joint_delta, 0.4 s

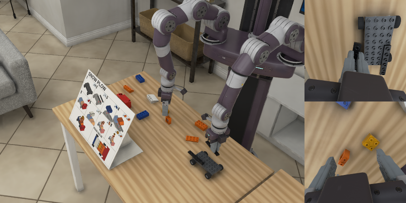R joints 29 60 28 107 -3 -15 46, 295 -315 72, 1 1 -100, -95 -32 -1, 88. L joints -25 63 30 67 -2 21 81, 445 11 79, 0 1 -100, 81 -59 -1, 9. Torso joints 832. Base. Camera 1451 225 1159, -68 -37 -63, -49 87 1

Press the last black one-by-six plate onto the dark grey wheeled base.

R754500497480531528048500 L479586449406510552635491 B500500500
